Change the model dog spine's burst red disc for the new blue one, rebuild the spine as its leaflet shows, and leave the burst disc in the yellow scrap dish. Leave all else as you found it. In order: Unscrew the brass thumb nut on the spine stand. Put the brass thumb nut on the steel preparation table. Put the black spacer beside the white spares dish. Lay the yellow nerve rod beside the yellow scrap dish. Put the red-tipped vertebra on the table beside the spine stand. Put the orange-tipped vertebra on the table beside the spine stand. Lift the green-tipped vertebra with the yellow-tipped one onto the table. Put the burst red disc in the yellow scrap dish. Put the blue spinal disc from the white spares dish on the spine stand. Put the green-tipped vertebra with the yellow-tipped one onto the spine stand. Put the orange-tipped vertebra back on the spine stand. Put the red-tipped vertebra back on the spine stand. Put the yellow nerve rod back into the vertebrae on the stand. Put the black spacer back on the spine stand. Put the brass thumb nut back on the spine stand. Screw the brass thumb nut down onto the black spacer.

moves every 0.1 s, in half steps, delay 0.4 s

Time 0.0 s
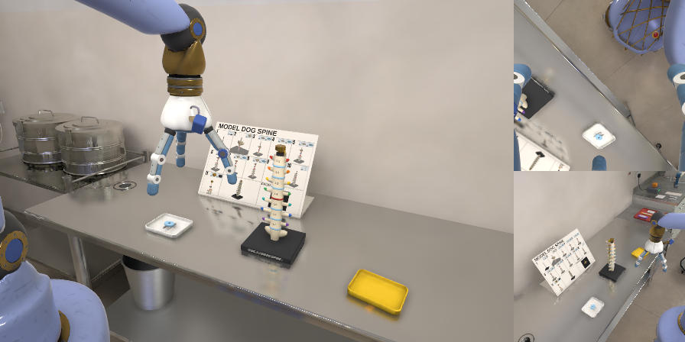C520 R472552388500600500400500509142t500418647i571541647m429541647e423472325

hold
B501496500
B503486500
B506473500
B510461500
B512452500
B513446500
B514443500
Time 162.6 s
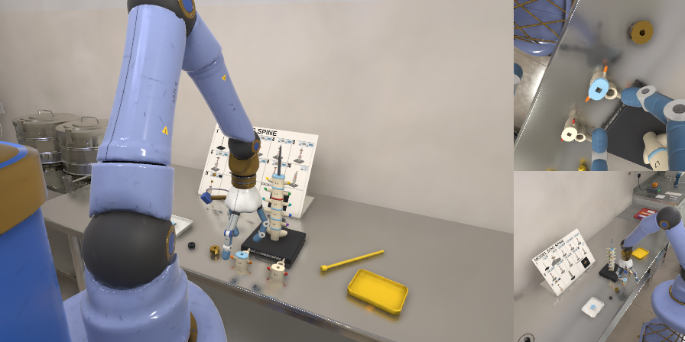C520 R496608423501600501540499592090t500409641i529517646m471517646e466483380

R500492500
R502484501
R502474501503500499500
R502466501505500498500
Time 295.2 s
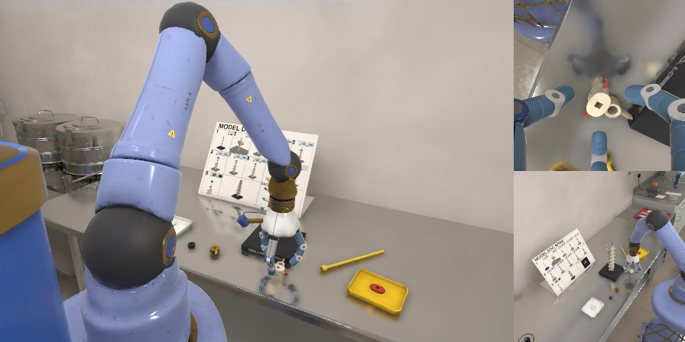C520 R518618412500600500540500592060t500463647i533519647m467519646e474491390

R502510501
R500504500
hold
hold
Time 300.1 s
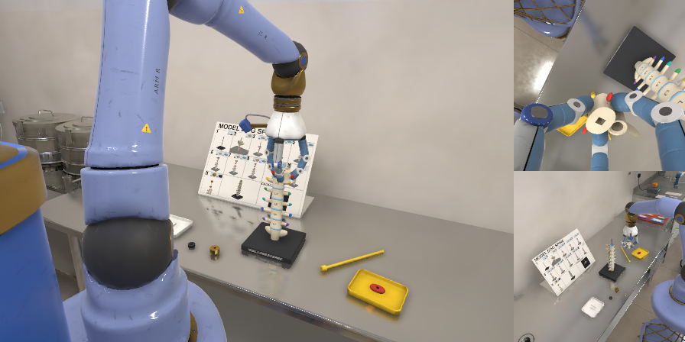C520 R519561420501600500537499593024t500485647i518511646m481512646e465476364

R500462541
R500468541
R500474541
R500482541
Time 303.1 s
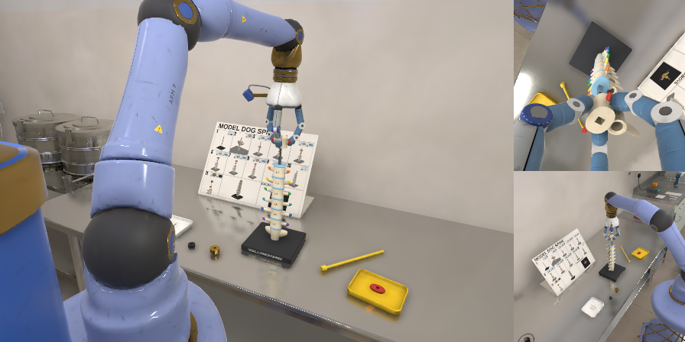C520 R518550448500600500536500593024t500484647i519510646m481512646e467487386

R500514500
R500512500
R500510500
R500508500
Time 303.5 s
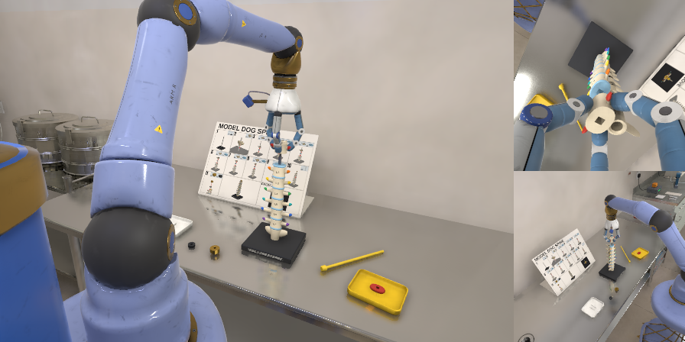C520 R518554448500600500536500593024t500484647i519510646m481512646e467487387

R500506500
R500506500
R500508500
R502510501e493504506
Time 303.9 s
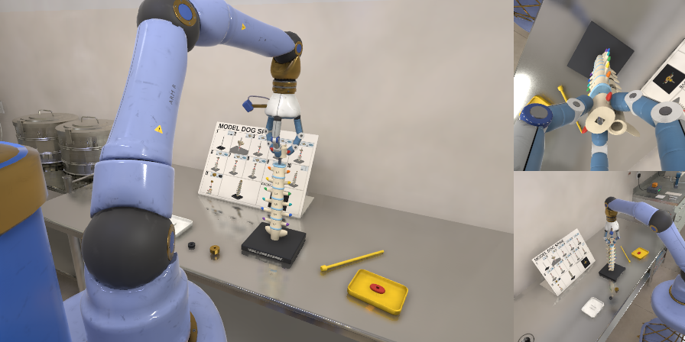C520 R518557448500600500536500593024t500484647i519510646m481512646e466488387

hold
R500502500
hold
hold
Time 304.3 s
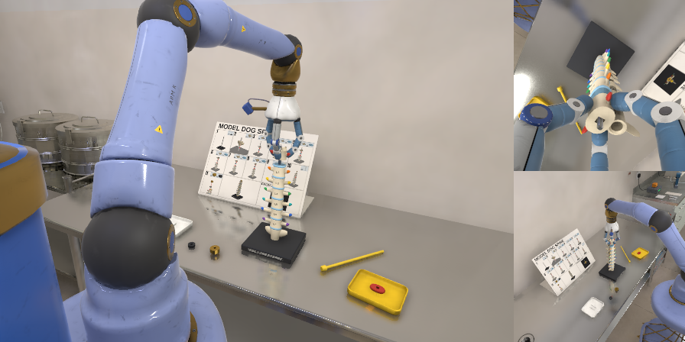C520 R518558448500600500536500593024t500484647i519510646m481512646e466488387

R500502500
R501506498
R501510498
R500510500
R500510500
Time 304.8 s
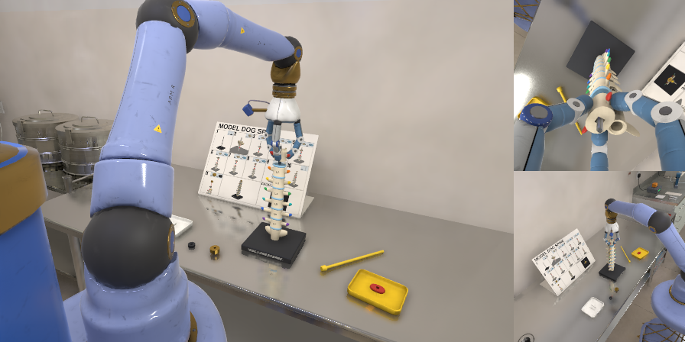C520 R519559448500600500536500593024t500484647i519510646m481511646e466488388

R500508500
R500506500i493496497m508492496
hold
hold
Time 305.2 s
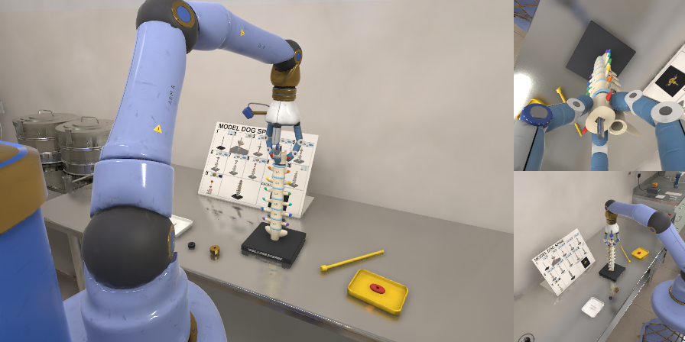C520 R519561448500600500536500593024t500484647i519510646m481512646e466488388

Rt499509496i492495497m509492495
hold
hold
Rt500505498i496497498m504496498
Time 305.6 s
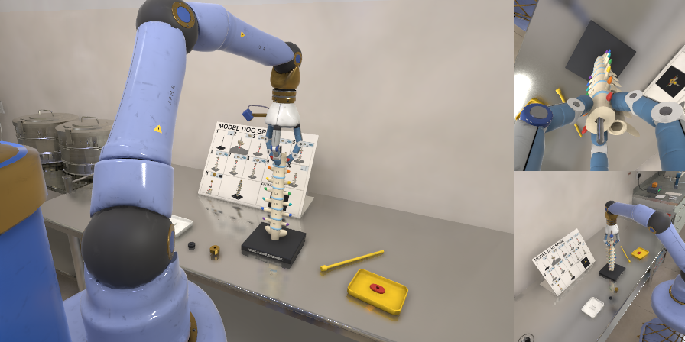C520 R519562448500600500536500593024t500484647i519510646m481511646e465489388

Rt500500501i500500499m500500501
R500502500t500499500i501500500m499500500
Rt500498500i501501500m499501500
Rt500498499i502501500m498501499
Rt500497500i503501500m498501500
Rt500489499i507504500m493504500
Rt500484499i511507500m488507500
Rt500486499i510506500
Ri505503500m495503500
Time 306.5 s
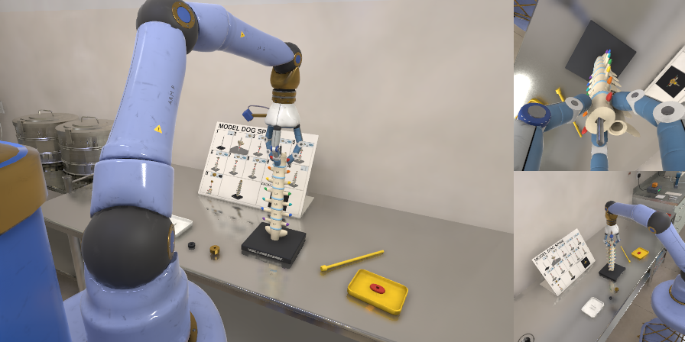C520 R519562448500600500536500593029t500482647i521512646m479512646e465489389

Ri501501500m500500501
Rm501499500
Rm501499500
hold
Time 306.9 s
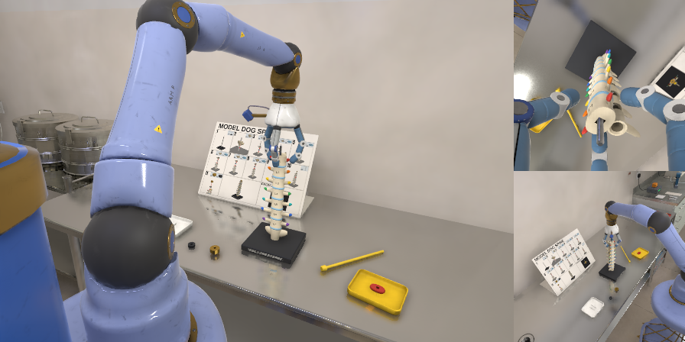C520 R519562448500600500536500593054t500466646i530517646m469518646e465489389

hold
R501492498
R499486497
R499476497
R499470497
R497462488
R496460474500498500500
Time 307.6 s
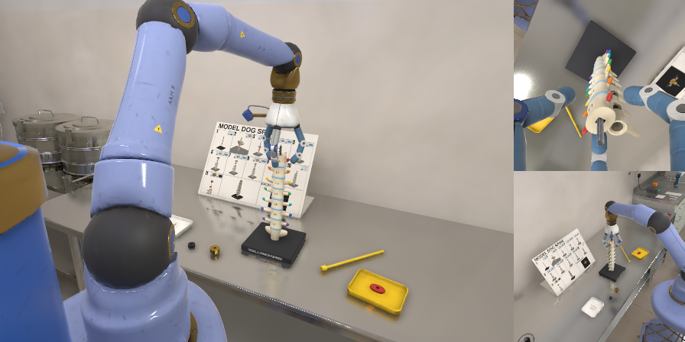C520 R519561448500600500536500593057t500464646i532518646m468518647e465488388

R497470457500494500500
R501486442498490499500
R507504438497480501500
R513518445495468502500
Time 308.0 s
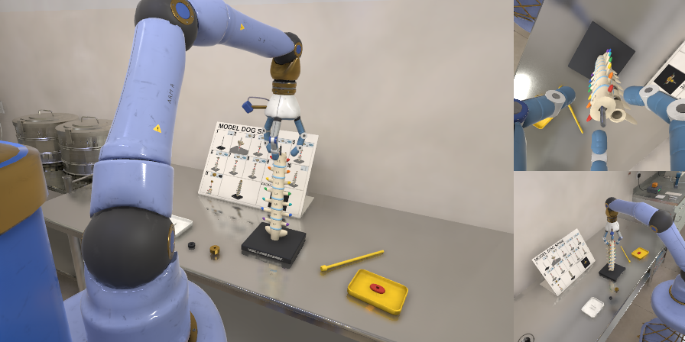C520 R518556447500600500536500593057t500464646i532518646m468518647e465487386

R515528454493462501500
R518532460493460501500
R518530464494460499500
R519532467494462499500
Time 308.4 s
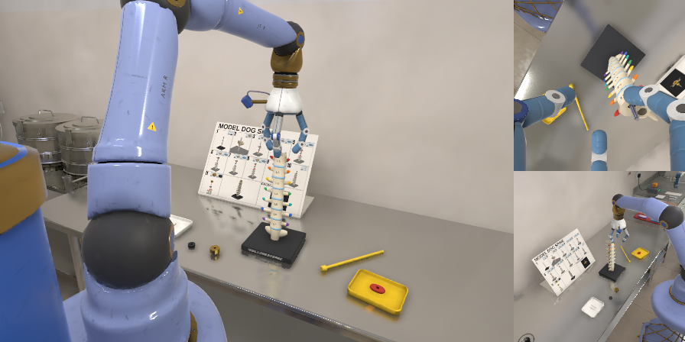C520 R519552436500600500528500596057t500464646i532518646m468518647e465481377

R519532471494462499500
R517532475494462499500
R518530479494462498500
R518530484496462498500e503504508
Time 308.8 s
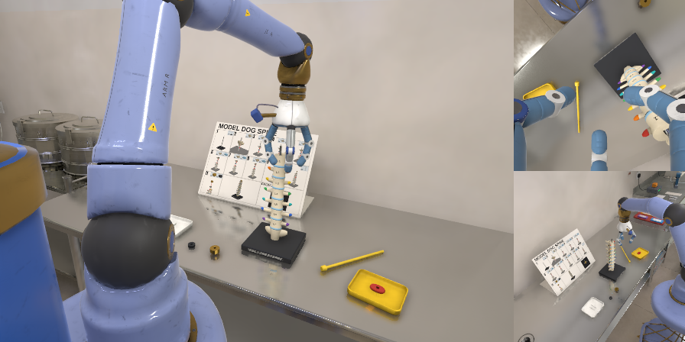C520 R522559427500600496500504600057t500464646i532518646m468518647e467479373

R519532486496460498500
R519534486494460498500
R519532486495462496500
R518532488495462496500
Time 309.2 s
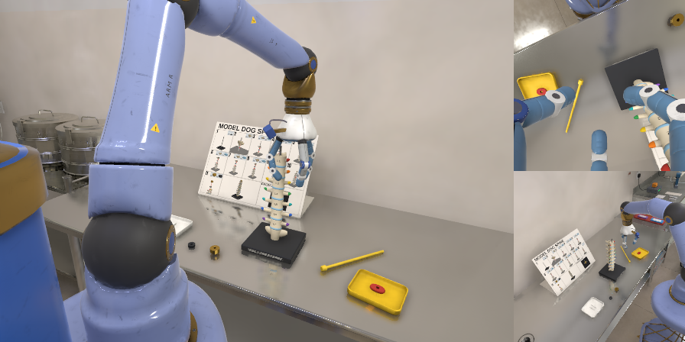C520 R527565422502600492473508596057t500464646i532518646m468518647e469480373

R520532489497462497500
R521530492497460497500
R520530494495460496500
R518532495495462496500
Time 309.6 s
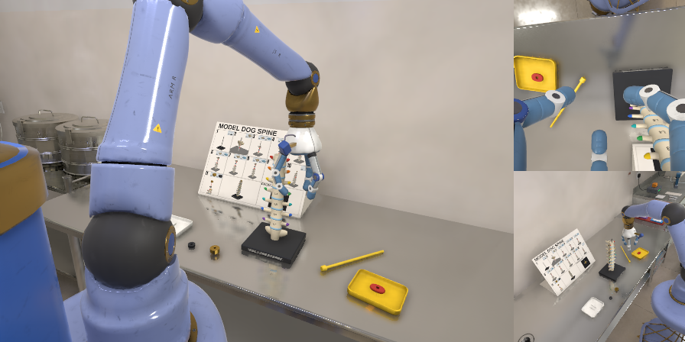C520 R531573419507599490444512582057t500464646i532518646m468518647e471481375

R518532495498462495500
R519532495498462495500
R519532495498460495500
R519534497498460495500
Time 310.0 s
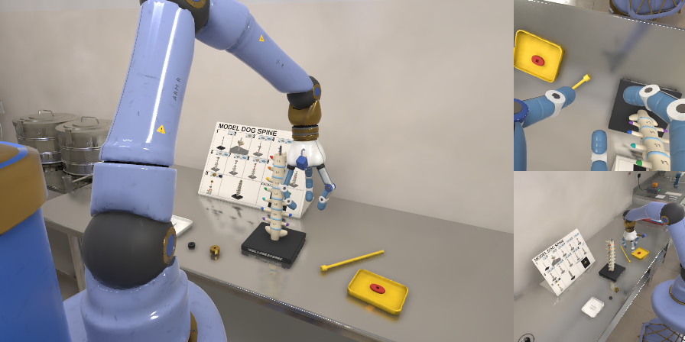C520 R536579417511599490425515565057t500464646i532518646m468518647e472481376

R519534497500462496500
R520536498500462496500
R520538500501460494500
R517538501501460494500
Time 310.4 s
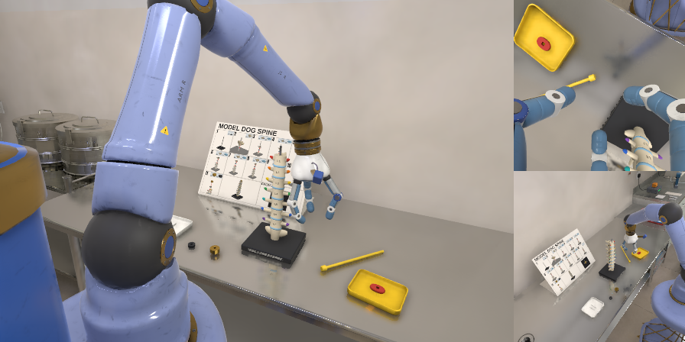C520 R540586417517598491411519541057t500464646i532518646m468518647e475482377

R517538501501462494500
R518540504501462494500
R517542505501462494500
R517546505502462494500
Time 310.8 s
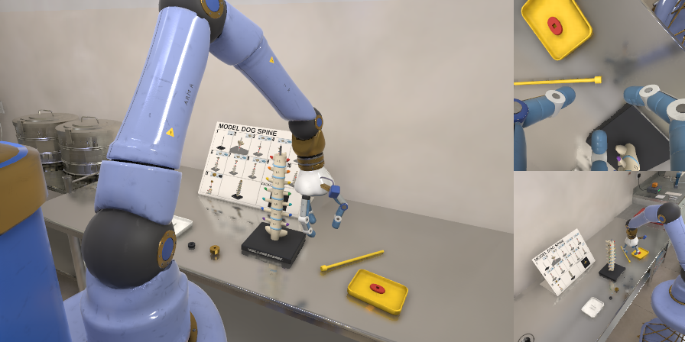C520 R544594417522597496404522514057t500464646i532518646m468518647e478484378

R517548507502462494500
R515548506502466496500
R510546507502470496500
R507540503503476497500
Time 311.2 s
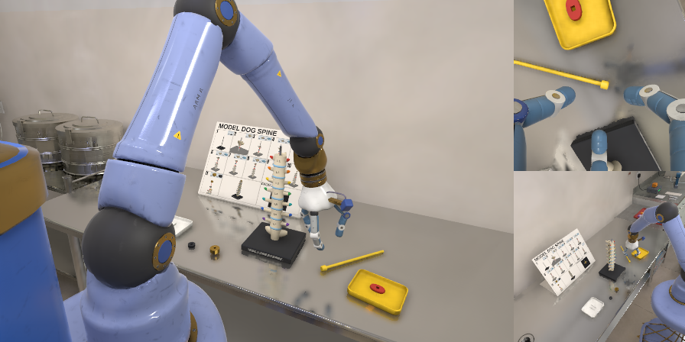C520 R548602418526596503404526487057t500464646i532518646m468518647e483486380

R504532502503486499500
R502526501501492498500e524512500
R502520501
R502512501
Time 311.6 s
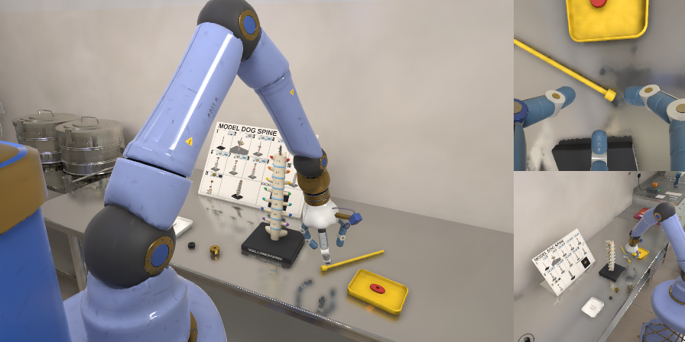C520 R551612420527596510411529464057t500464646i532518646m468518647e492490381

hold
hold
hold
Rt500492501i498498501m503498501
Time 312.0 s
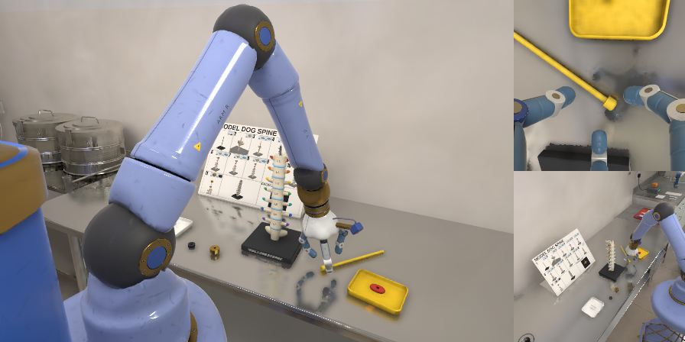C520 R551618421528595513415531457057t500464646i532518646m468518647e497492382

hold
Rt500492501i497498501m504498501
Rt500491500i496498500m505498499
Rt500491500i496498500m505497499
Rt500491500i495498499m504497499
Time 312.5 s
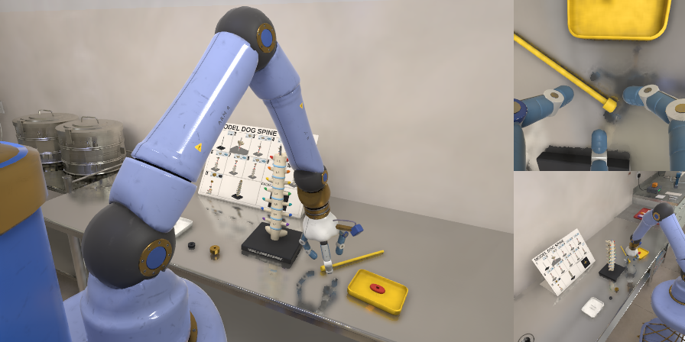C520 R552619421528595513415531457058t500459647i531517647m470517647e497493382

Rt500491500i496498500m503498500
Rt500492500i497498500
Rt500493500
hold
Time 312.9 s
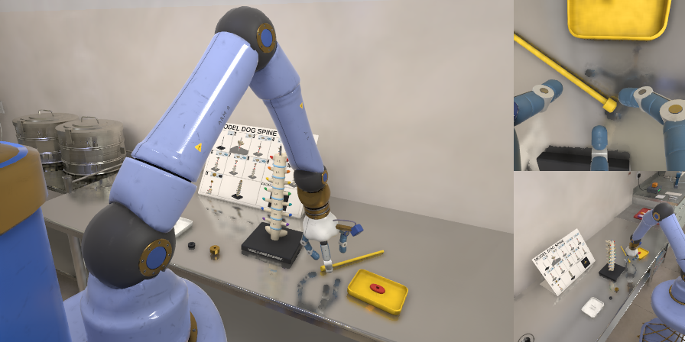C520 R552619421528595513415531457058t500447647i526515647m475514647e497493382

hold
R500504500
R500508500
R500512500
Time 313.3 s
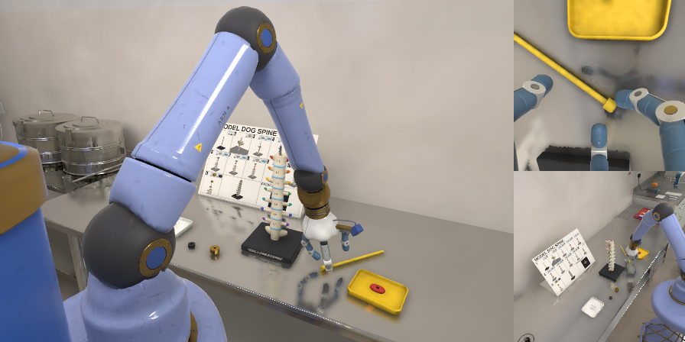C520 R552619421528595513415531457061t500438647i523513647m477513647e497493382

R502514501
R502516501
R500516500
R500514500
R500510500
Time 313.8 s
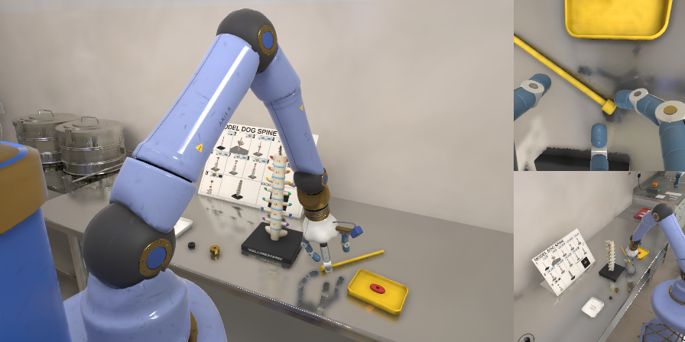C520 R552620421528595513415531457061t500438647i523513647m477513647e498493383

hold
Ri500501500
Rm499501500
Ri500502499m499502499
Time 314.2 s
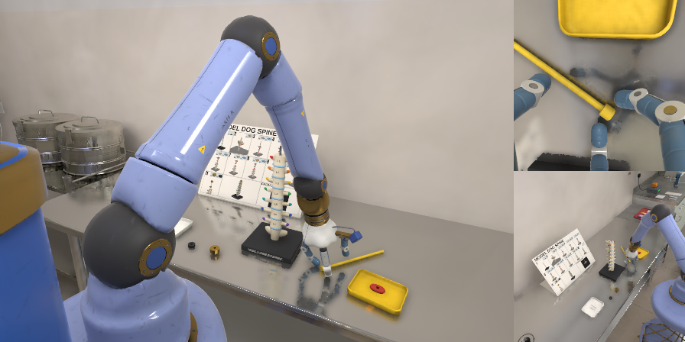C520 R552624421528595513415531457061t500438647i523513647m477513647e499496385

Ri497500501m503500501
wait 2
Ri499501500m501501500
Ri501502500m499502500
Ri502502501m498502501
Ri503502501m497502501
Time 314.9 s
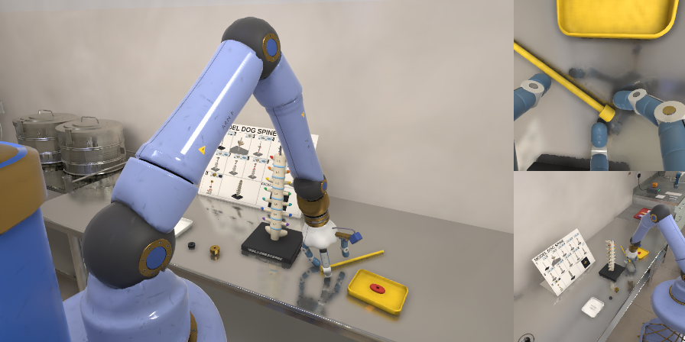C520 R552624421528595513415531457058t500438647i521512647m479512647e499496385

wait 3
R499500497
R500498496
hold
Ri501501501
Ri499501500m501501500
hold
Ri499499499m504498500
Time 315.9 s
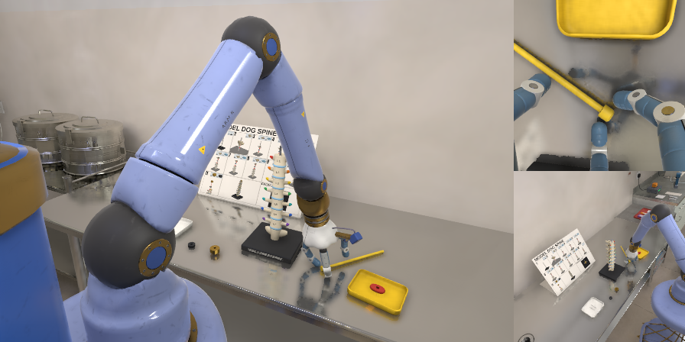C520 R552624420528595513415531457060t500438647i522513647m478513647e499495384

Ri496497499m503497500
hold
hold
Ri499499500
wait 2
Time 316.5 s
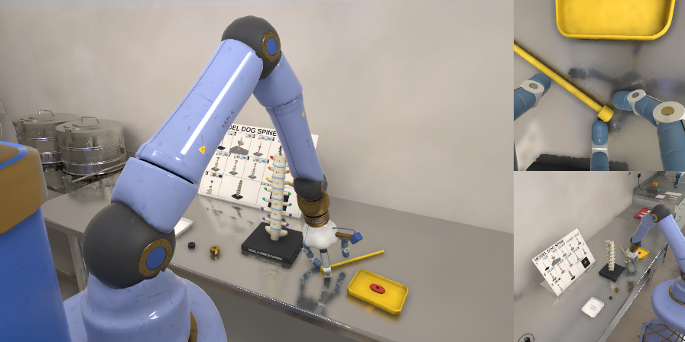C520 R552624420528595513415531457057t500438647i520512647m480511648e499495384

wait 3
R499500502
R499502502
hold
hold
Ri497499500m503499499
Rm503499500
Ri497499500
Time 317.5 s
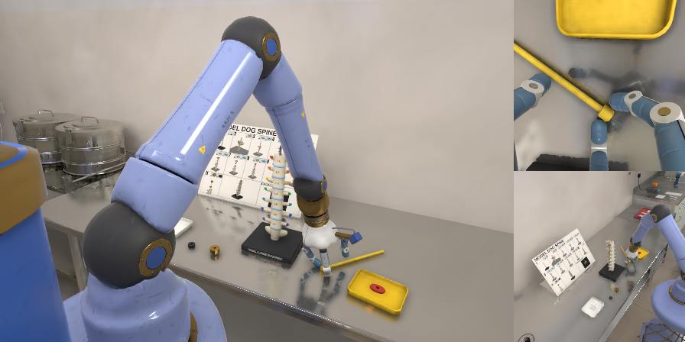C520 R552624421528595513415531457054t500438647i518510647m481510647e499496384

Ri497498500m501500501
hold
hold
hold
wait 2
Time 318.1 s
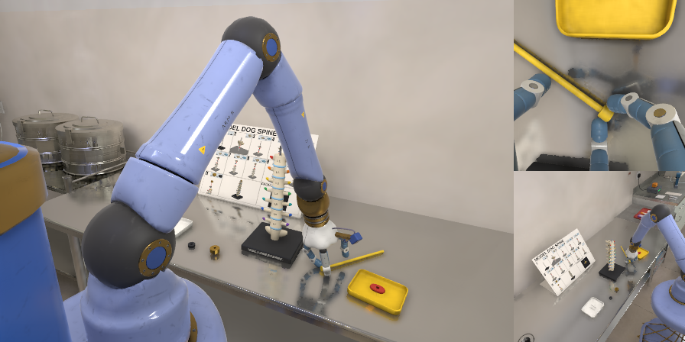C520 R552624421528595513415531457050t500438647i515509647m483509648e499496384

hold
R500498500
R500494500
R500492500
R500490500
R500488500
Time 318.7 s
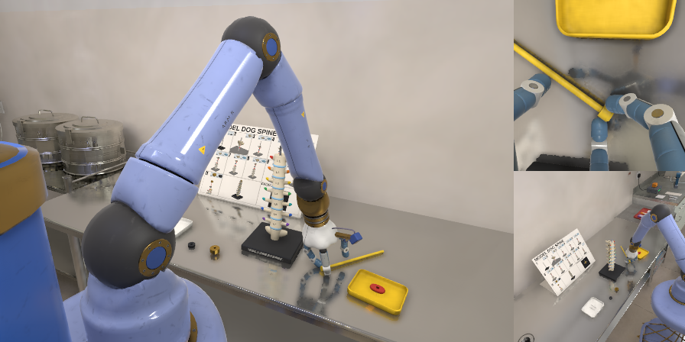C520 R552624421528595513415531457049t500438647i514508647m484509648e499496384

R500486500
R500488500
R499492502
hold
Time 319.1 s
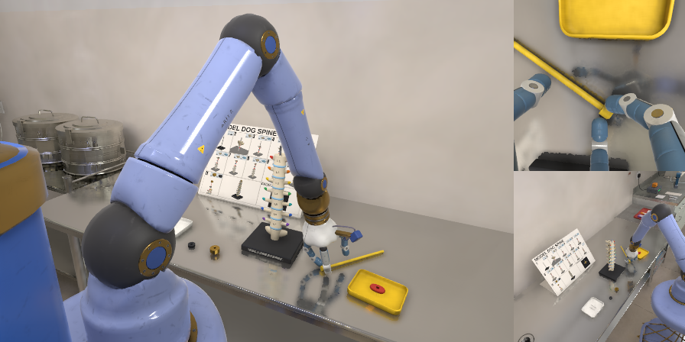C520 R552622421528595513415531457049t500438647i514508647m483510648e499495384

hold
hold
Ri503501499m499501499
Ri503501500m498501500
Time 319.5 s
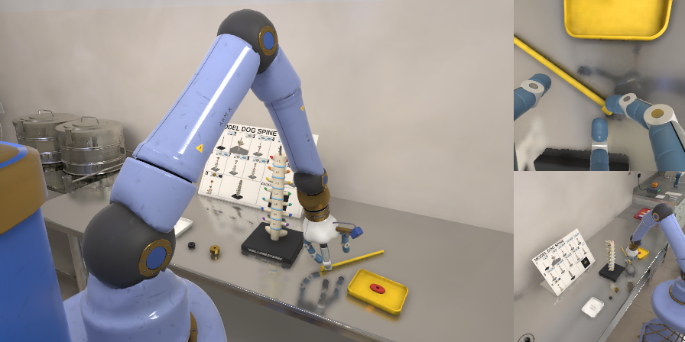C520 R552620421528595513415531457049t500438647i514508647m483510648e498493383

Ri503502500m498501500
Ri503502500m499500499
hold
hold
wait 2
